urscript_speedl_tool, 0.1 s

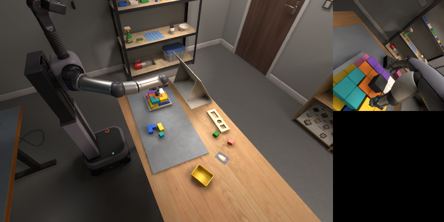R -82 874 947, -1 100 -1, -36 0 93, 70, tips 13 -2 104, 20 80 105, 5 80 105, -8 34 55. Base. Camera 1820, -1 76 65, 100 1 0

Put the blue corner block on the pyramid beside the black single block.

speedl(in_tool([0.115, -0.211, 0.000, 0.00, 0.00, 0.00]), a=5)
rq_move(36)
set_thumb([0.000, 0.000, 0.000])
set_index([0.000, 0.000, 0.000])
set_middle([0.000, 0.000, 0.000])
set_ring([0.000, 0.000, 0.000])
set_base([0.000, 0.000, 0.00])
